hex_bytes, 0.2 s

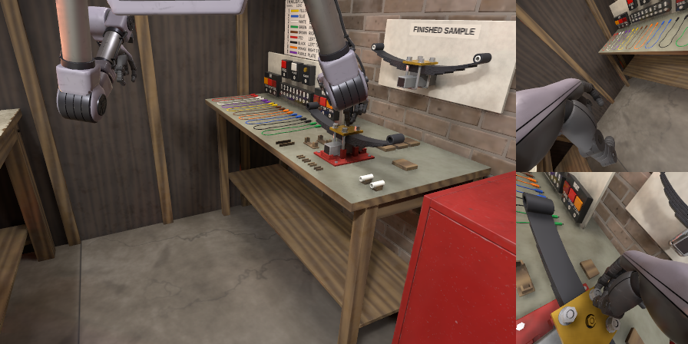R 341 369 1260, 1 100 0, 59 0 81, 2, tips 14 32 123, 21 57 126, 5 42 118, -12 43 55, -28 41 50. L -449 210 1207, 0 100 0, 0 0 -100, 38, tips 15 -10 115, 24 -82 117, 5 -43 74, -11 -40 66, -27 -38 59. Base. Camera 1353, 0 41 91, 100 1 0

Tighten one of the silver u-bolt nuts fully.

7E78017FF7F57F67FAFFD8027F480F8008008008008008008008008008008008008008008008008008009BA800800800800800800800800800800800800800800800800800800
